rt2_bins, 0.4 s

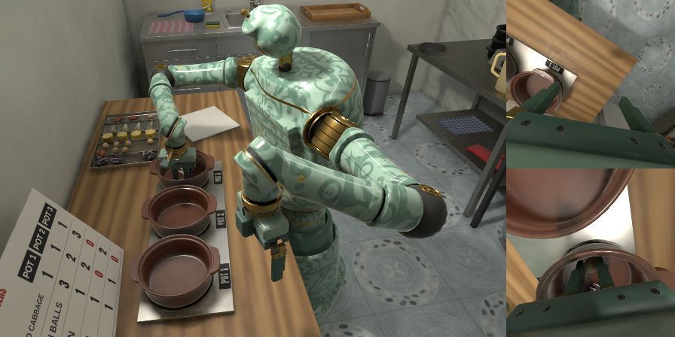R 417 -120 49, 0 0 -100, 91 -41 0, 22. L 400 421 253, 0 0 -100, 0 100 0, 110. Base. Camera 613 823 794, -35 -72 -60, -89 45 -1

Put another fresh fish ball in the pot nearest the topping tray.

0 128 128 120 128 128 128 208 128 128 128 128 128 128 0 128 128 128
